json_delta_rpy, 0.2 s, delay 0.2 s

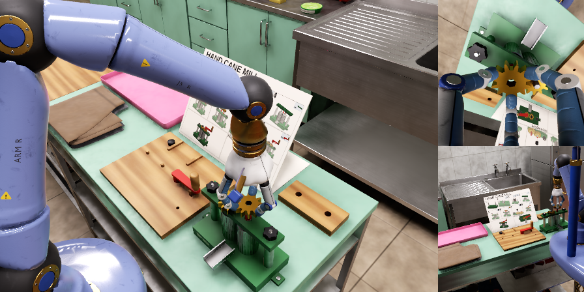R 454 -89 172, 0 0 -100, 1 100 0, 41, tips 0 -28 146, 25 15 145, -24 15 146. Base. Camera 116 -414 720, 49 59 -64, 74 -67 -5

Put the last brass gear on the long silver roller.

{"arm": {"position": {"x": 0.0, "y": -0.3, "z": -4.1}, "grip": 0.18, "thumb": {"thumb_x": 0.0, "thumb_y": 1.1, "thumb_z": -0.7}, "index": {"index_x": -1.1, "index_y": -1.7, "index_z": -1.0}, "middle": {"middle_x": 1.1, "middle_y": -0.8, "middle_z": -1.0}}}
